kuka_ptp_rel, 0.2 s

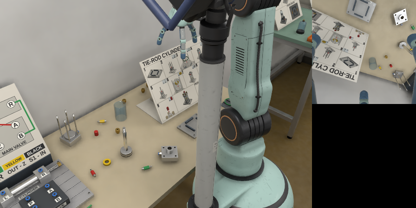R joints 11 -1 100 1 77 -101, 388 -71 397, 0 0 -100, 0 100 0, 142, tips 0 -82 147, 71 41 147, -71 41 147. Torso joints 320. Base. Camera -399 627 916, 64 -47 -61, -60 -80 0

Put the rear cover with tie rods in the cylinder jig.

PTP_REL {A1 -0.21, A2 0.06, A3 -0.06, A4 -0.07, A5 0.01, A6 0.23}
SET_base({forward 3.6, left 11.8, turn_left 0.00})
